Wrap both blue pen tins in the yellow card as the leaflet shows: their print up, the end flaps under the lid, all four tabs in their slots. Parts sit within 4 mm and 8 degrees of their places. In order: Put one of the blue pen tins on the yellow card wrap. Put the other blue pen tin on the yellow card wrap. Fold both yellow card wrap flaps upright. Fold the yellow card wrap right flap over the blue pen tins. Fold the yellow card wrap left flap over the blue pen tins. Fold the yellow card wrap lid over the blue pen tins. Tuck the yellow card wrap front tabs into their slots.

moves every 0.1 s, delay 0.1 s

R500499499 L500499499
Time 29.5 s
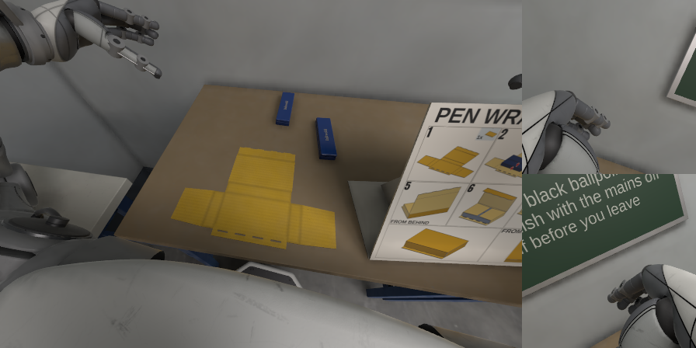C556 R593528314445551566572488568104t509490633i525612635m507613635r489613631e655567231 L451539346577554533528517406104t509510633i525388635m506387635r489387631e365583293

R500497499 L500497499
R500491499e500492500 L500491499e500492500
R500484499e500485500 L499483499e501485499
R500477498e500478500 L499477498e500479500
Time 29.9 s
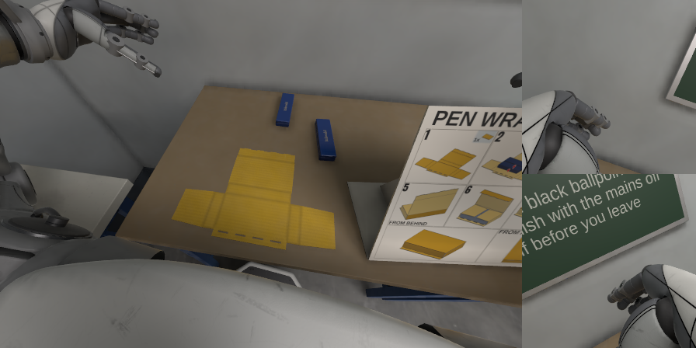C556 R593528314445551566572488568104t509490633i525612635m507613635r489613631e655567231 L451538346577554533528517406104t509510633i525388635m506387635r489387631e365583293

R499473498e501474501 L500474498e499474503
R499475499e501476502 L500476499e499476502
R500479499e500480501 L500478499e500479501
R500480499e500481500 L500479499e500480500
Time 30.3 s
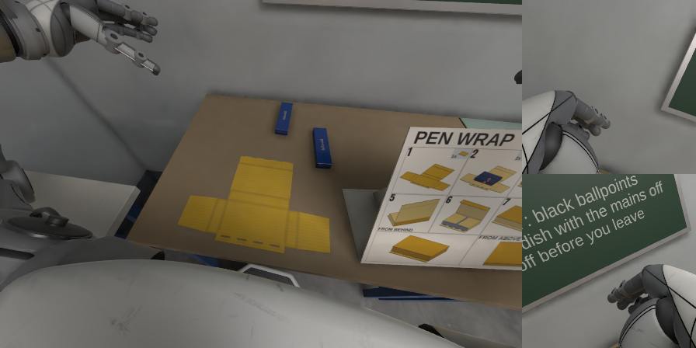C556 R593527314445551566572488568104t509490633i525612635m507613635r489613631e655565231 L451537346577554533528517406104t509510633i525388635m506387635r489387631e365581294

R500479499e500480500 L500479499e500480500
R500479498e500481500 L500480499e501481500
R500482498e499484500 L499482499e501484499
R499488499e499490499 L499488499e502490497
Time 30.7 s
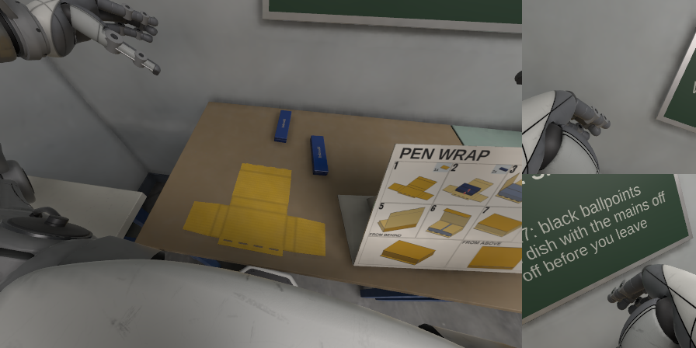C556 R593527314445551566572488568104t509490633i525612635m507613635r489613631e655566231 L451538346577554533528517406104t509510633i525388635m506387635r489387631e365582294

L500494499
R500499499
hold
hold
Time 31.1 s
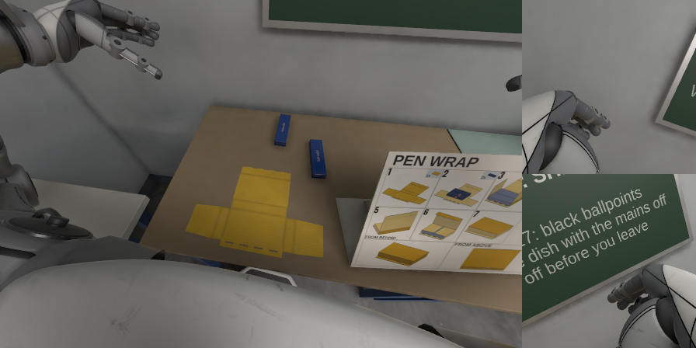C556 R593529314445551566572488568104t509490633i525612635m507613635r489613631e655567231 L451539346577554533528517406104t509510633i525388635m506387635r489387631e365584293

hold
L508507505499497501500t500498501i500502501m500502500r500503500
L518516513497494502500t501494501i500506501m500506500r500506500
L527522520495490503500t501491500i500509500m500509500r500509500
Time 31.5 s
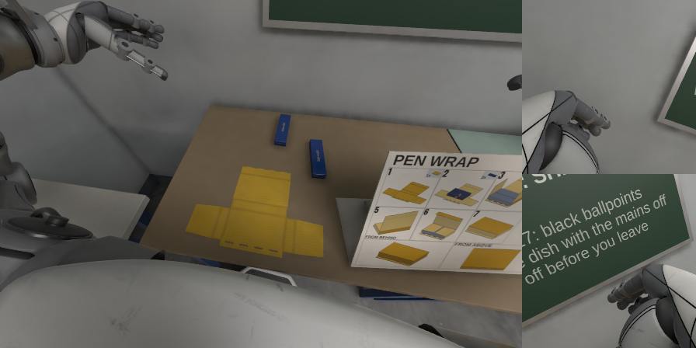C556 R593529314445551566572488568104t509490633i525612635m507613635r489613631e655567231 L455543349575556535532515407100t509507634i525392636m506390635r489390631e366581296

L531527524494487504500t502490500i500508499m500510500r500510500e513472536
L533529526493485504500t502491500m500510500r500510500e526476548
L534528526492483505500t502491500i500505499m500511500r500510500e535473556
L534528526492482506500t501495500i500505500m500505500r500505500e540465555
